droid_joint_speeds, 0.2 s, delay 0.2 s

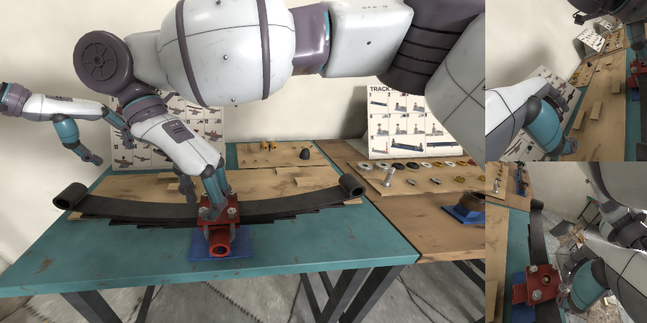R joints 149 12 -98 102 134 -113 -141, 542 54 142, 0 0 -100, -63 -78 0, 33, tips 22 30 153, 33 84 155, 9 83 154. L joints -22 106 69 110 117 -46 -20, 719 298 170, 17 -20 -97, -63 73 -26, 57, tips 21 -19 153, 30 -97 155, 6 -96 155. Torso joints 271. Base. Head -4 31. Camera 271 -6 392, 85 -6 -52, -7 -100 0

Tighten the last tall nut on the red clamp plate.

[-0.04, 0.00, 0.00, 0.03, -0.04, 0.02, -0.01, 0.78, 0.000, 0.008, -0.002, 0.000, 0.000, 0.000, 0.000, 0.007, 0.003, 0.00, 0.00, 0.00, 0.00, 0.00, 0.00, 0.00, 0.52, 0.000, 0.000, 0.000, 0.000, 0.000, 0.000, 0.000, 0.000, 0.000, 0.000, 0.000, 0.000, 0.00, 0.00, 0.00]
